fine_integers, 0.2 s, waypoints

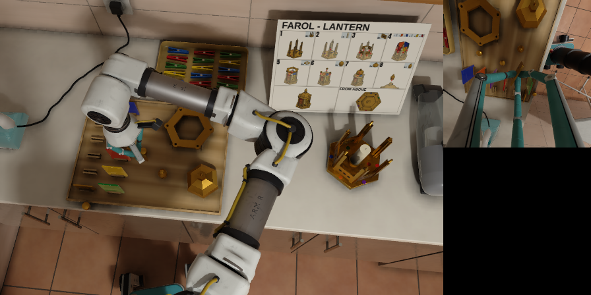R 454 -96 1075, 1 1 -100, -82 57 0, 0, tips 0 -8 199, 4 4 199, -4 4 199. Base. Camera 63 -264 2041, 36 -6 -93, -16 -99 0
45369,-9601,107465,-14589,27721,37,15,0,-755,19946,450,415,19886,-391,424,19903,0,0,0

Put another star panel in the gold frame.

44311,-16583,108150,-12670,28784,26,888,0,785,19413,-1053,-606,19181,1183,-613,19112,-3,0,-1
